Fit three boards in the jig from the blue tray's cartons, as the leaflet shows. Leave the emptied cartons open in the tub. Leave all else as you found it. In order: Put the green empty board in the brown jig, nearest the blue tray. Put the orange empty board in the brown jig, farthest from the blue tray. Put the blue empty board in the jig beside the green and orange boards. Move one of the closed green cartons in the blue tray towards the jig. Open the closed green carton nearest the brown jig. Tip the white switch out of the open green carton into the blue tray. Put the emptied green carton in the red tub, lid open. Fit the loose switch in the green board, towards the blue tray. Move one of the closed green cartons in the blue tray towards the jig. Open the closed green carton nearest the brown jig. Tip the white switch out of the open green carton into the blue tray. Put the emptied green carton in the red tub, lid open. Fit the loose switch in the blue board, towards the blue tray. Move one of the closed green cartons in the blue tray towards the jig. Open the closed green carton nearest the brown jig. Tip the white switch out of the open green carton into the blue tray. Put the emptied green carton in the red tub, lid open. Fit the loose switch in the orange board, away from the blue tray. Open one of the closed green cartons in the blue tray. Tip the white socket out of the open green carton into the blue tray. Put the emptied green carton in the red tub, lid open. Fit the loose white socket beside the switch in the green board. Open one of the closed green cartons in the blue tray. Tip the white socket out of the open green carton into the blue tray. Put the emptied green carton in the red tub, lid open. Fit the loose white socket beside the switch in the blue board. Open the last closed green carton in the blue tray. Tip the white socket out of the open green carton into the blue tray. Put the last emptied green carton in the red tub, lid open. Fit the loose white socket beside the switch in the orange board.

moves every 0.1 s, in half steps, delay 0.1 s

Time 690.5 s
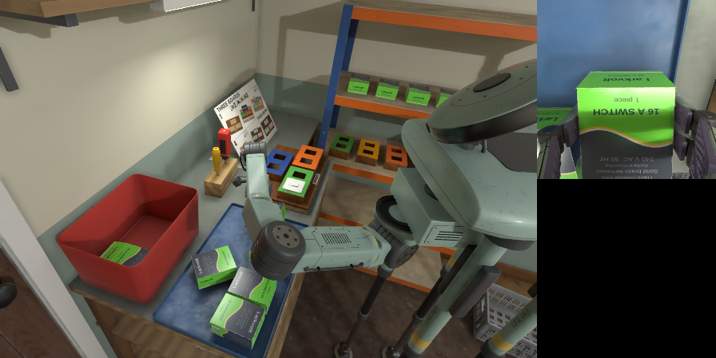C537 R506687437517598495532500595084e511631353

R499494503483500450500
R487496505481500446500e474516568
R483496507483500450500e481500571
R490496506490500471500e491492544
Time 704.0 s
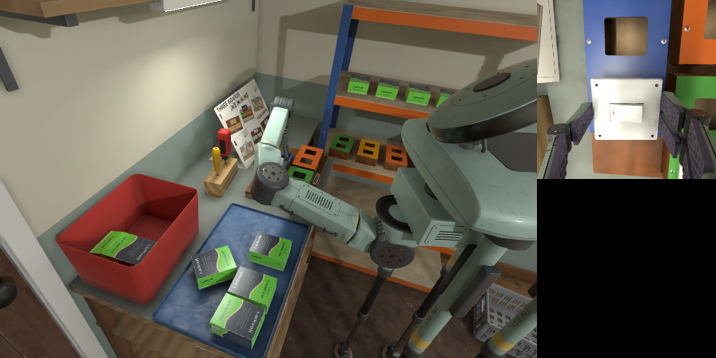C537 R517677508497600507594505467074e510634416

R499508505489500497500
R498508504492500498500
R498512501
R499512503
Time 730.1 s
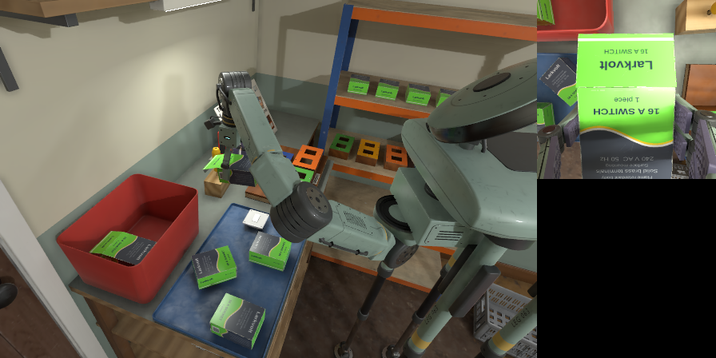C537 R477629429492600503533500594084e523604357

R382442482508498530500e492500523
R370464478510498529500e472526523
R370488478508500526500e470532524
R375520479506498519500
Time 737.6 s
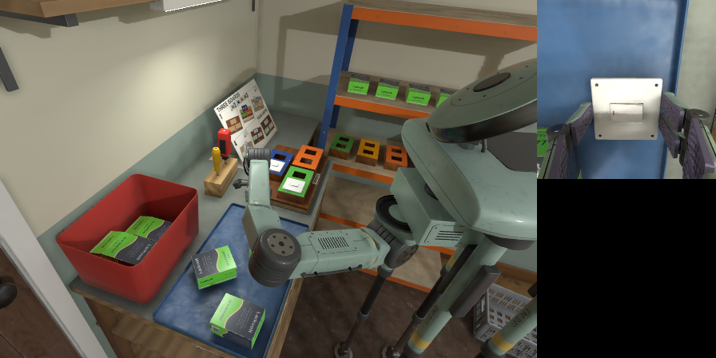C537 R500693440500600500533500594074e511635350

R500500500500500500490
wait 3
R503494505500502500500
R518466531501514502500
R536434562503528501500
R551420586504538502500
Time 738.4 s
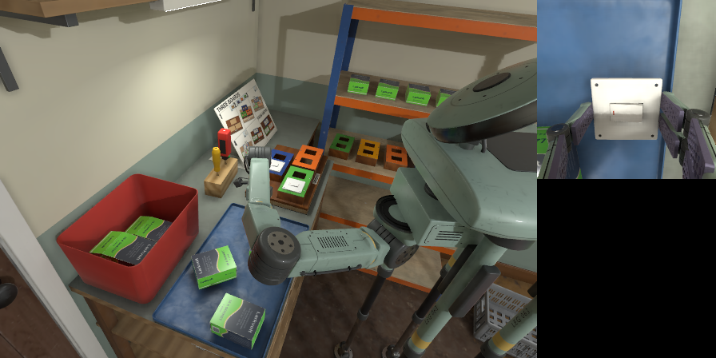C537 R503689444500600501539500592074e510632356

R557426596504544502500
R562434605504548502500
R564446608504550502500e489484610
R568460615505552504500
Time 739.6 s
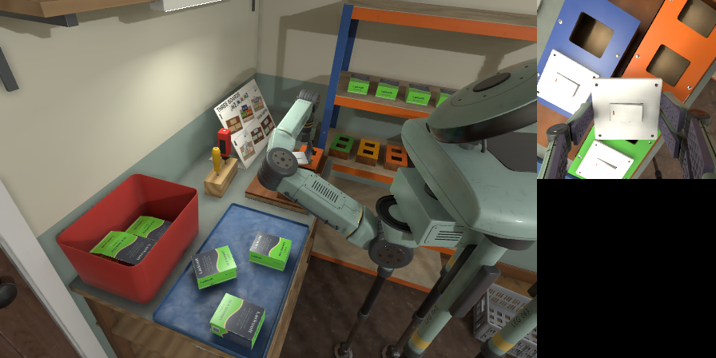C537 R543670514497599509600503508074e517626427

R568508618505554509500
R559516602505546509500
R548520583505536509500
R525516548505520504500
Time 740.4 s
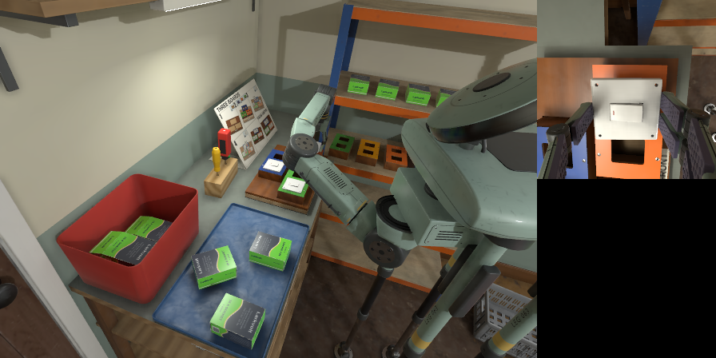C537 R559674540495599515594510467074e532629447

R498504501
R498510501
R500512500
R500512500502500499500
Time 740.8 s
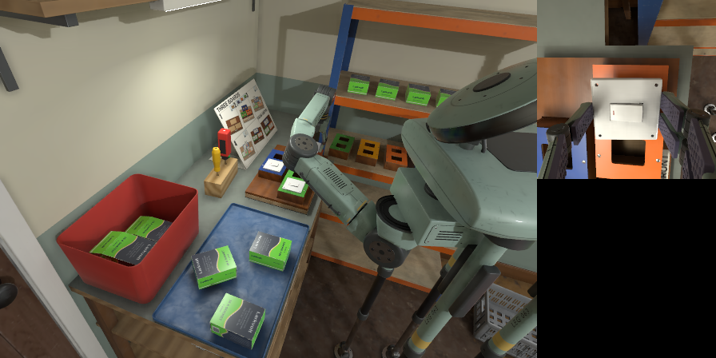C537 R559675540495599514594510467074e532630448

R501508497
R502504492500500500500
R502502496495500499500
R501504502486500496500
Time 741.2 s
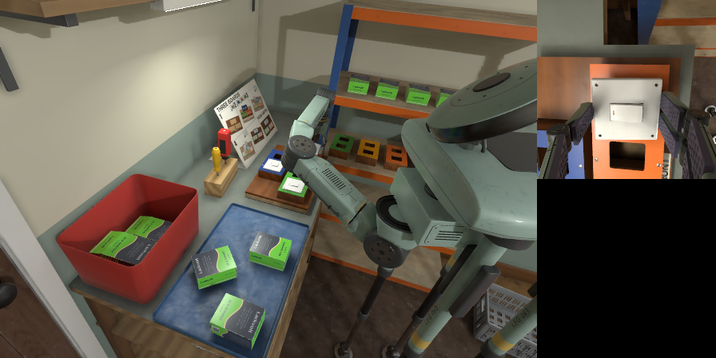C537 R559676539495599515594510467074e531631447

R499508505483500494500
R497510506484500496500
R497510506486500496500
R499510505492500498500
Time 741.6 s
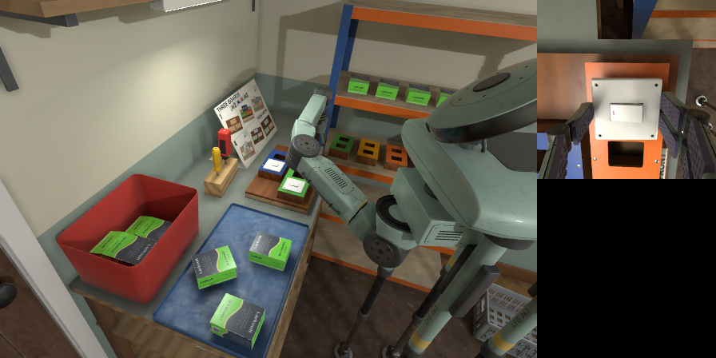C537 R558678541499600504594502467074e537633453

R499510503496500498500
R498510501
R500512500
R501512502
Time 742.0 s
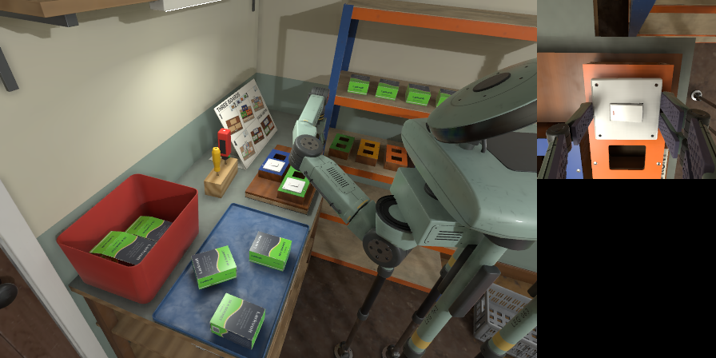C537 R558680541500600501594500467074e537634454

R501510502
R500506500
hold
hold
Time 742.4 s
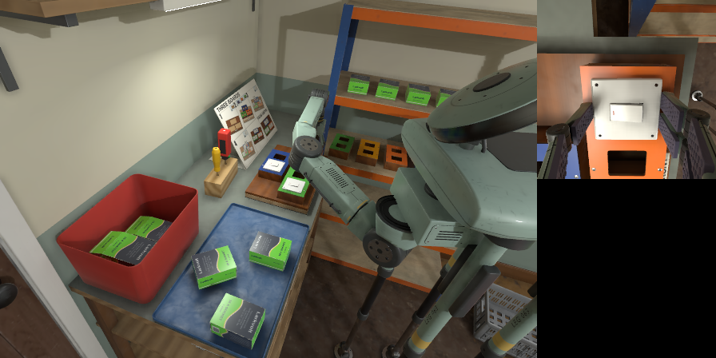C537 R558682541500600501594500467074e537635454

R500502500500500500522
hold
hold
hold
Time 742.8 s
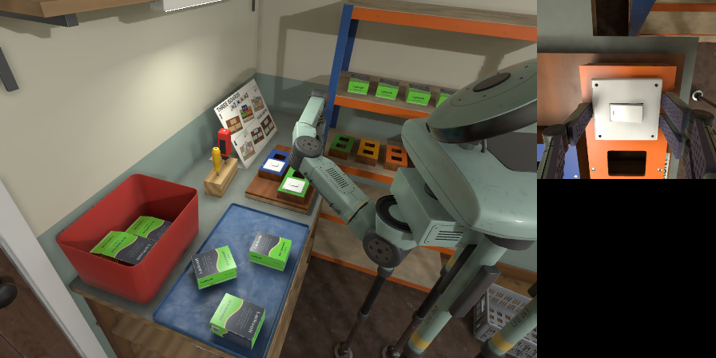C537 R558682541500600501594500466086e537635454

hold
hold
hold
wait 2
R491490484500502500500
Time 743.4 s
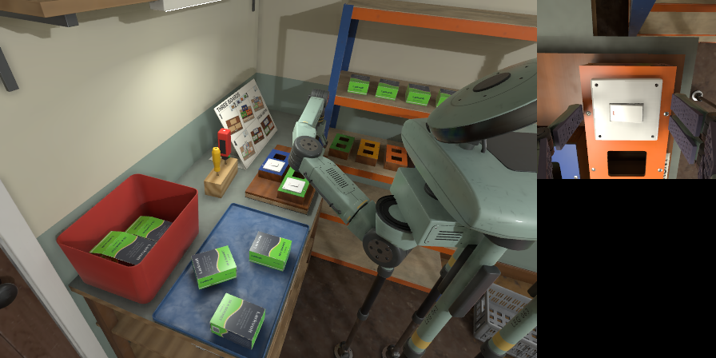C537 R558682541500600501594500467096e537635454

R476472458500504500500
R459466429500508500500
R450478404500512500500
R442492390499514498500e417500403
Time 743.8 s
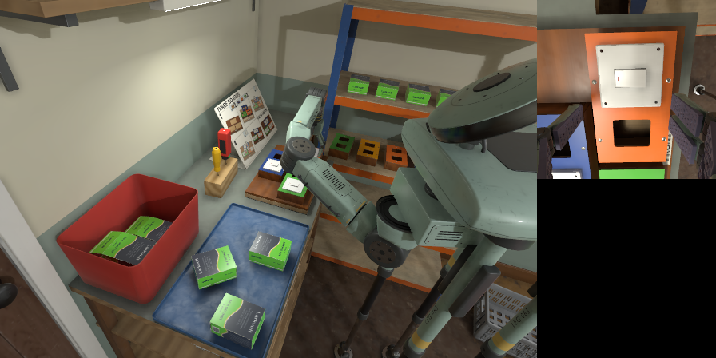C537 R551677528500600501592501461096e526631442

R439498385497512499500e423506397
R438500383497512499500
R437500382497514499500
R437502382497514499500
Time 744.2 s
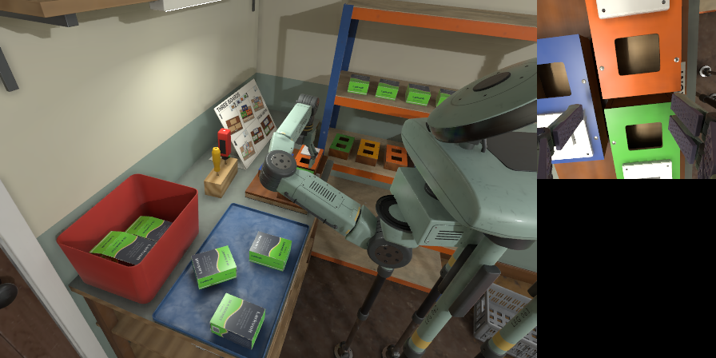C537 R539676504500600502588501453096e511632419

R436502380497514499500
R437502382497514499500
R438500383497514499500e483490374
R437502382497514499500e493486371
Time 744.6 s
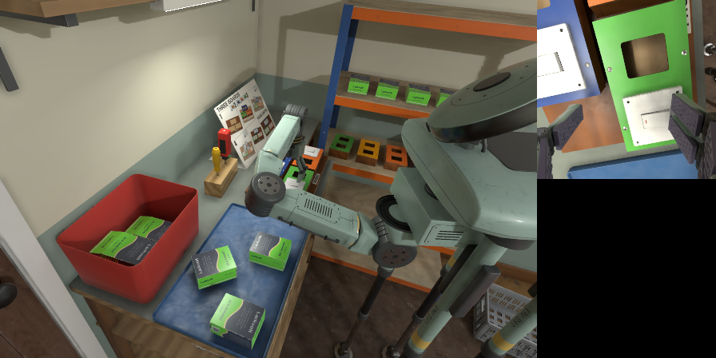C537 R526677480500600501583501445096e505633393

R437502382497514499500
R437504382497514499500
R434506381497514499500e521494371
R437506382500514500500e531492376
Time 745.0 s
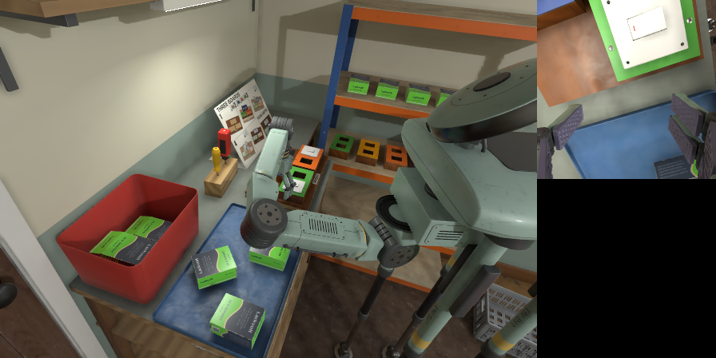C537 R514678456500600501577501436096e506633366

R438506383498514501500
R438506383498514501500e541504391
R435506383497514499500e551494395
R437506382497514499500e551504404
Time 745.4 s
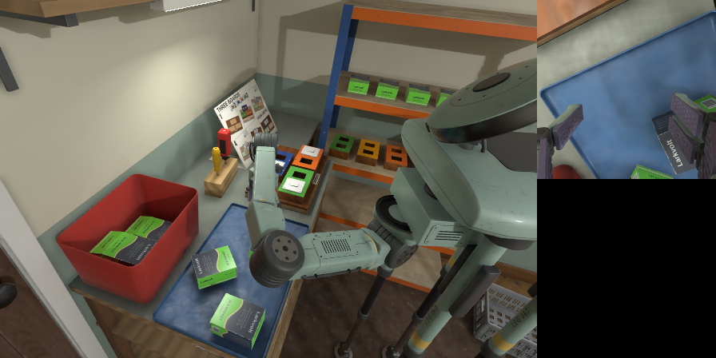C537 R501679431500600501570501429096e515633343

R436506380500514500500e552514413
R438506383500512500500e560496420
R437506382498512501500e559496430
R441508389498512501500e549506444
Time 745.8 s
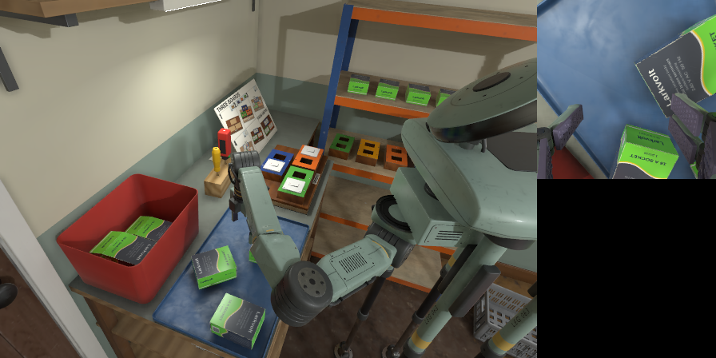C537 R489680407500600501563501423096e527634326

R448514401498512501500e535522457
R463512431498508501500
R481506467
hold
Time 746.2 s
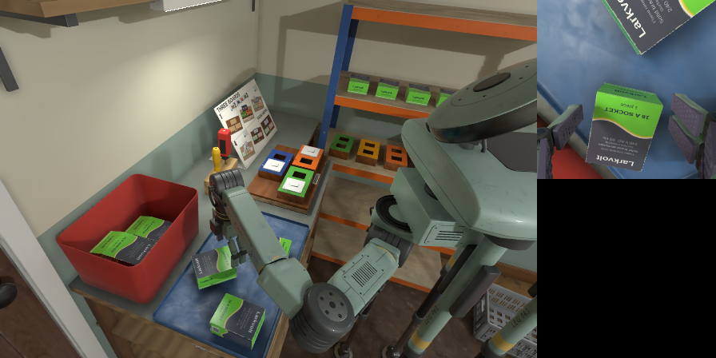C537 R481682392500600501559501419096e533638319

hold
hold
hold
R503514501
R505530501
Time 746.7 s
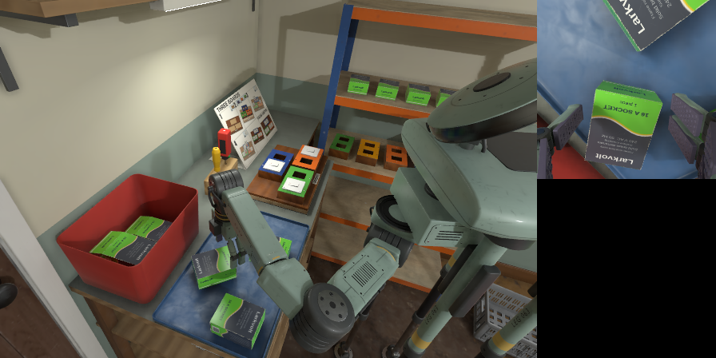C537 R481682392500600500559500419096e532638319

R504546500499502498500
R500550500
R500548500500500500500
R500538500
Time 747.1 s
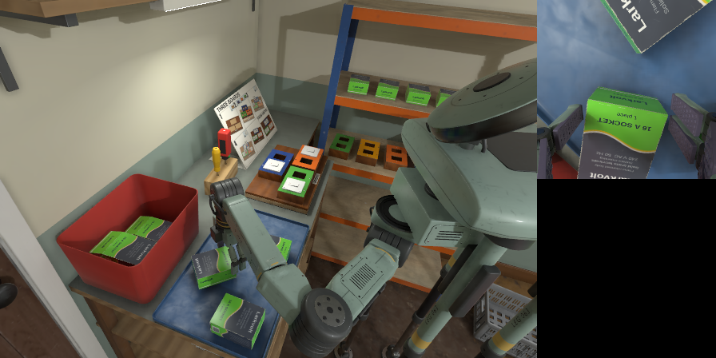C537 R481691392500600500558499419096e532643319

R500522500
hold
hold
hold
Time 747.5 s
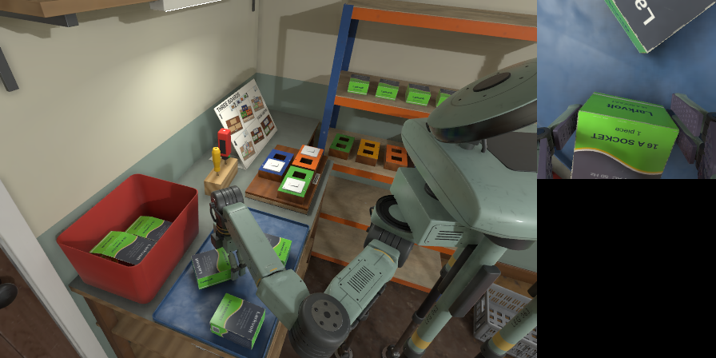C537 R481695392500600500558500419096e532644318

R502498499500500500480
hold
R500500500
hold
hold
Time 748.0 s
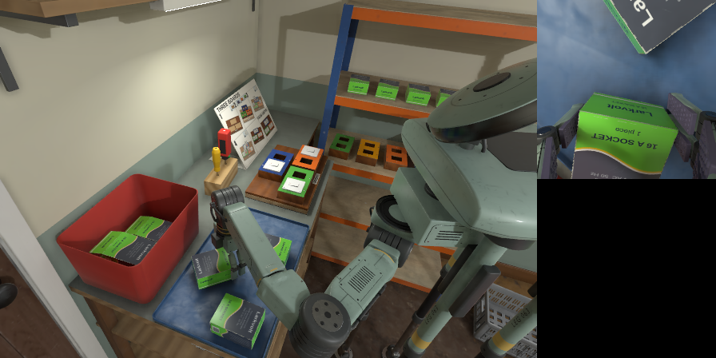C537 R482695392500600500558500419089e532644318

hold
hold
hold
R498498504500488500500
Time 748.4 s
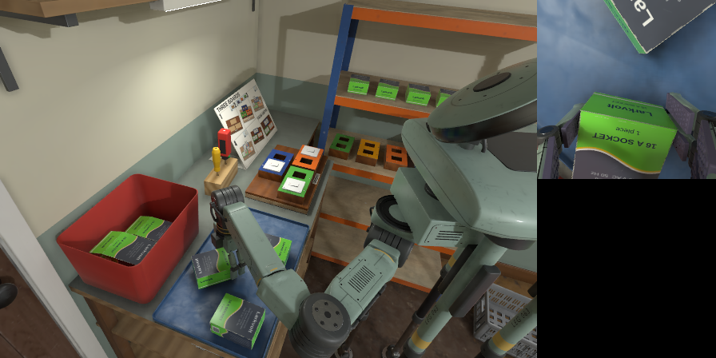C537 R482695392500600500558500419087e532644318

R492490509500468500500
R485486513500450500500
R484490516500438500500
R484496516500436500500
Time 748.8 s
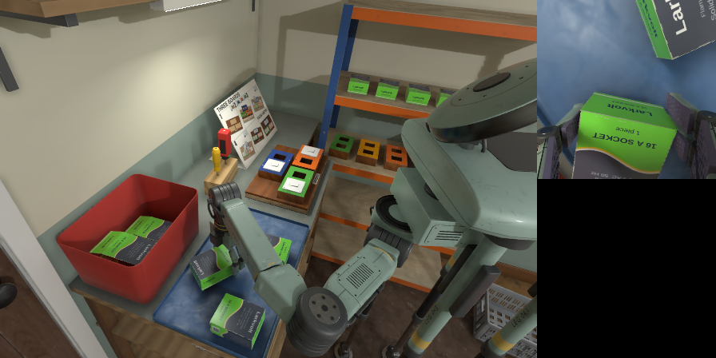C537 R479693395500600500581499441087e530641321

R484500516501436502500
R483504514501442502500
R485512513501448502500
R490514510506464499500
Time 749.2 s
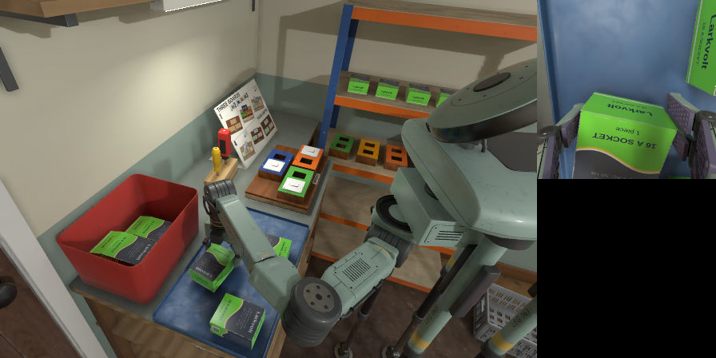C537 R476694398500600500598500479087e528639324

R496510509518482492500
R502504508531496489500
R504506507538500485500
R505508509539502484500
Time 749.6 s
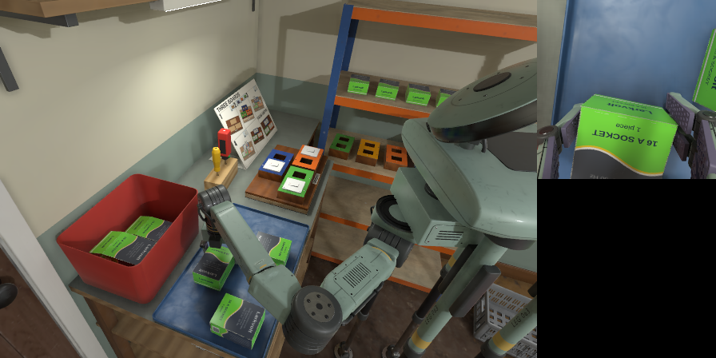C537 R475695399504598517599498487087e530646320

R506508510542502481500
R507506512546502480500
R505504513549502481500
R504504511547502482500
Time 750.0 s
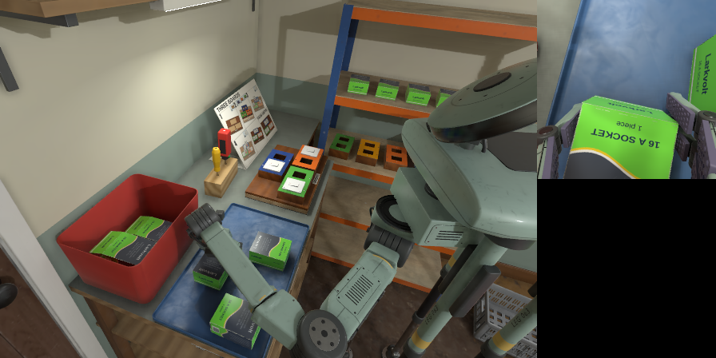C537 R476695401515588544598491485087e534659316

R505504509545502481500
R505504509542500481500
R505504509540500482500
R504504507530500485500
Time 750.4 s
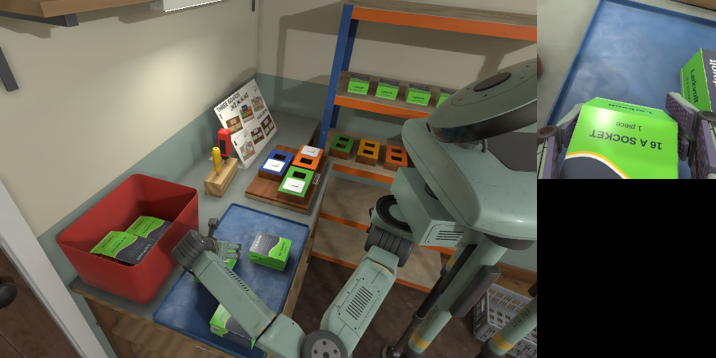C537 R477694403523571567597486481086e537672315

hold
hold
hold
R500500500500500500500
hold
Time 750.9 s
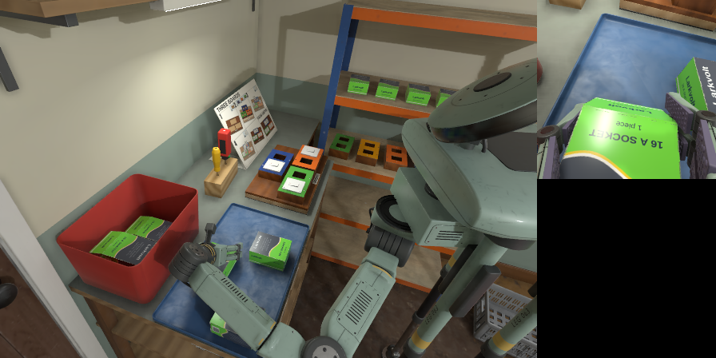C537 R477694403524565572597485480085e538676315

hold
hold
R500502500500500500514
R500502500500500500512
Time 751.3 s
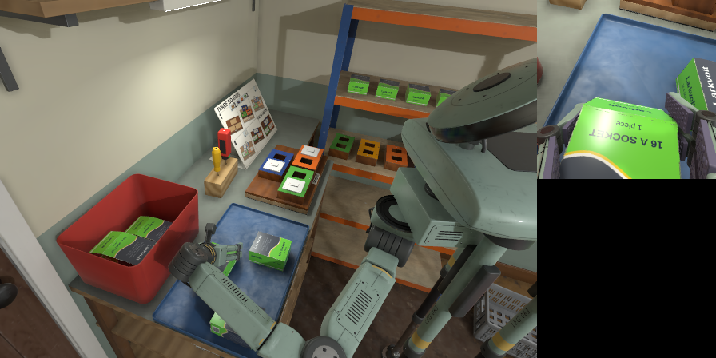C537 R477694403524565572597485481087e538676315

hold
hold
hold
hold
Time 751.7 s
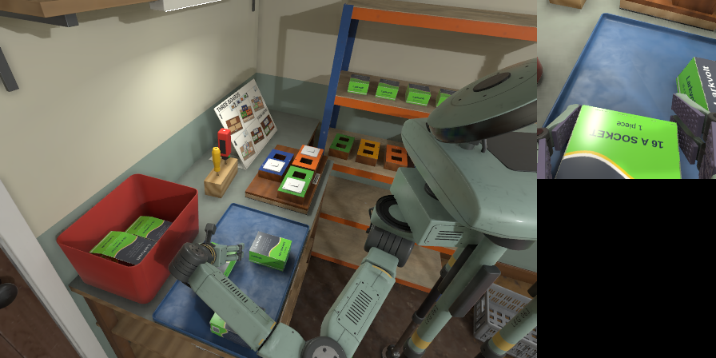C537 R477694403524565572597485481098e538676315

R500500500500506504500
R501504497502520520500
R500506493493528532500
R496504484472522532500
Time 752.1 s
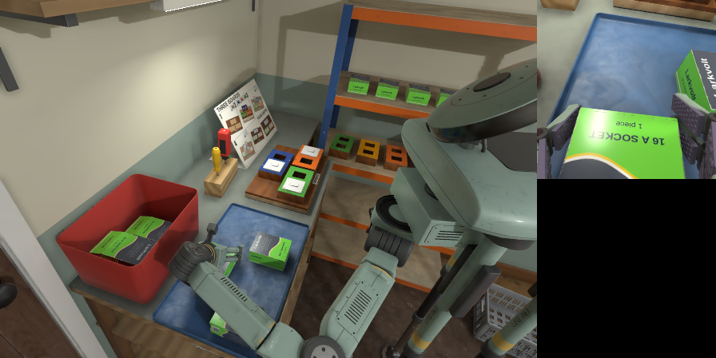C537 R477695403525569568595496470098e537676316

R492500477453510527500
R490498474446502522500
R489498472445500520500
R488498470442500519500
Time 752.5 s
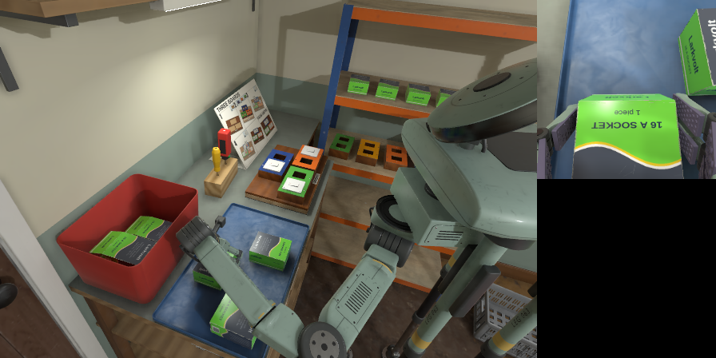C537 R475695398514591538594500466098e533659316

R491496475450500517500
R495498487472500511500
hold
hold
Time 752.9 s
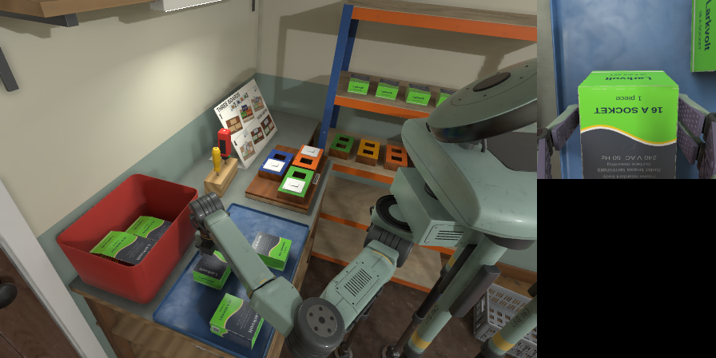C537 R474695394506598517594500466098e531649319

hold
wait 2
R500502500499500498500
R501502502
hold
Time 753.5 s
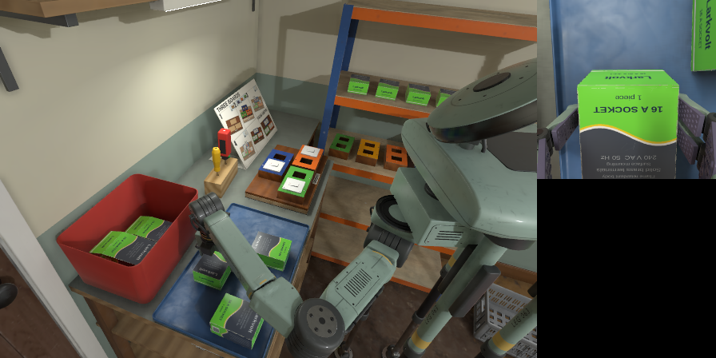C537 R474695394506598516594500466098e531649319

hold
hold
R500500500500500500479
hold
hold
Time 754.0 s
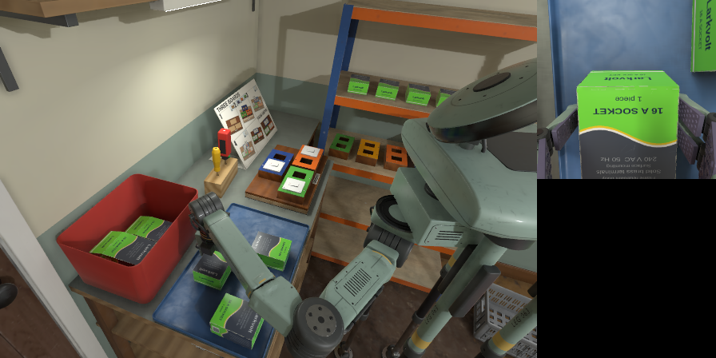C537 R474695394507598516594499466094e531649319

hold
hold
hold
hold
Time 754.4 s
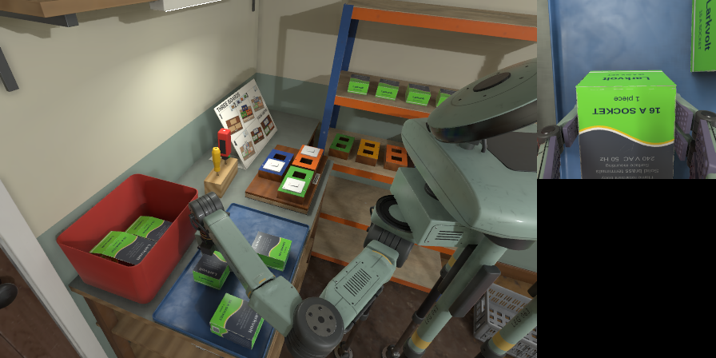C537 R474695394507598516594499466085e530649319

hold
R498494497491500505500
R499476489470500512500
R497460483451500519500
R497460483443500521500
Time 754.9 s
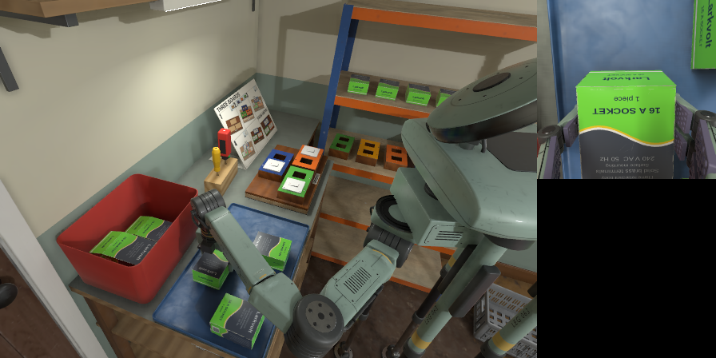C537 R473692393501600504594500466085e529639322

R496472489445500520500
R500484500446500519500
R503490510448500518500
R505494518448500518500
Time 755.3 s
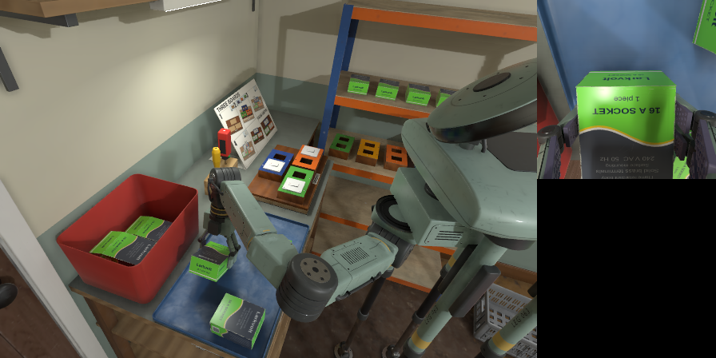C537 R473687391488593465594500466085e523625336

R504494516456500516500
R503496510475500509500
hold
hold
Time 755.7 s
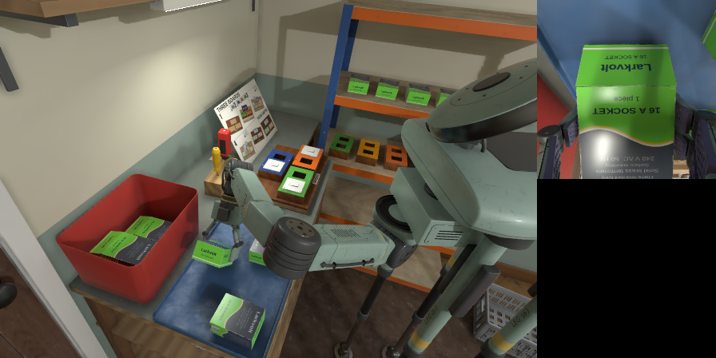C537 R474686394480580443594499466085e518620346

hold
hold
hold
hold
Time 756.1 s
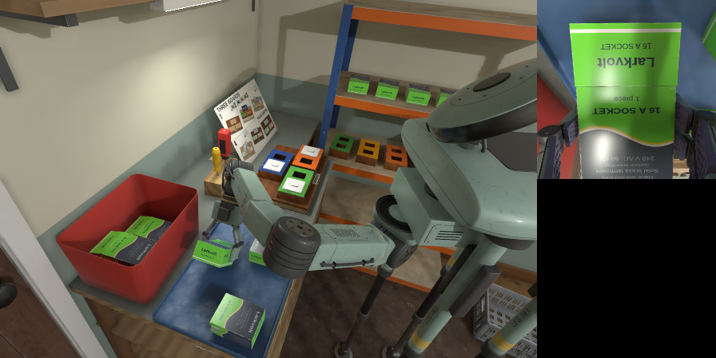C537 R474686394480580443594499466084e519621346

R496486489
R491474475
R489466469
R488462470
